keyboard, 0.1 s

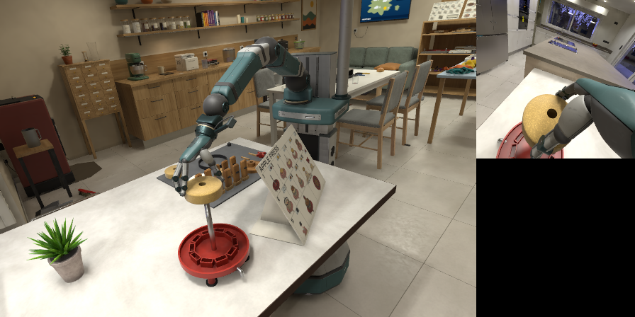R -138 385 677, 17 92 -35, -85 -4 -53, 96, tips 15 -15 122, 21 105 124, 4 101 125. Base. Camera 656, -4 42 91, 100 9 0

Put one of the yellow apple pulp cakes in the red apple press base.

> f8 x9
